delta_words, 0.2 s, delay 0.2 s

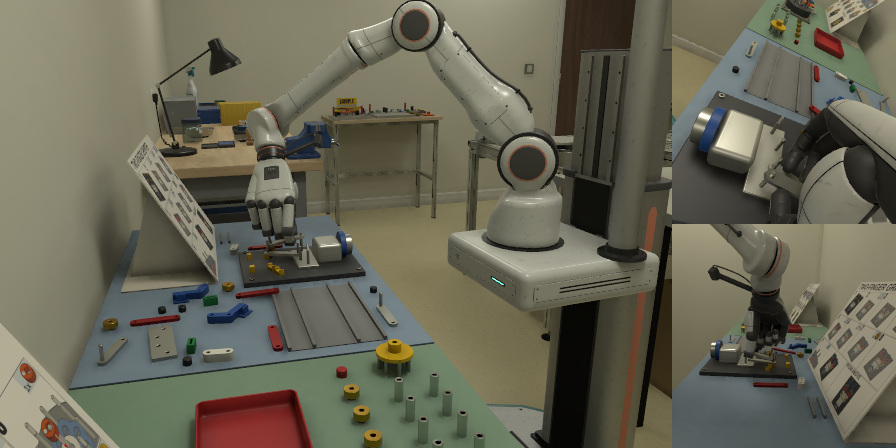R -108 403 1258, 13 99 3, 1 3 -100, 11, tips 24 43 154, 25 90 156, 9 61 105, -14 57 94, -30 55 84. Base. Camera 1264, -1 28 96, 100 2 0

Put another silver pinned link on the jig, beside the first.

R left 1 up 5 near 1 tipaway 1 ccw 1 tipright 9 close 1t500500500i500499500m500501500r500500500l500500500
